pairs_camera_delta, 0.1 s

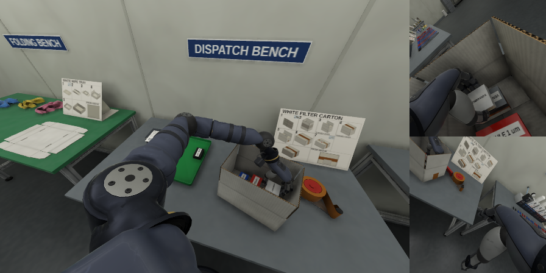R 489 356 16, 0 77 63, 39 -58 71, 96, tips 15 -12 123, 21 105 124, 4 106 125, -12 106 121, -28 104 102. L 295 221 583, -6 83 56, -82 -37 45, 49, tips 15 -12 124, 20 -76 125, 4 -76 125, -13 -77 121, -27 -72 109. Base. Head 53 39. Camera 1413, 0 -77 -63

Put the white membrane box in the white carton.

R: position x=+0 y=+0 z=+0 thumb thumb_x=+0 thumb_y=+0 thumb_z=+0 index index_x=+0 index_y=+0 index_z=+0 ring ring_x=+0 ring_y=+0 ring_z=+0 little little_x=+0 little_y=+0 little_z=+0 | L: position x=+0 y=+10 z=+8 rotation rx=+0.1 ry=+0.1 rz=-0.2 grip=-15 thumb thumb_x=+1 thumb_y=-22 thumb_z=-3 index index_x=+1 index_y=+12 index_z=-2 middle middle_x=+0 middle_y=+7 middle_z=-2 ring ring_x=+0 ring_y=+3 ring_z=+0 | base forward=+0 left=+0 turn_left=+0.0 | head pan=-0.1 tilt=+0.0
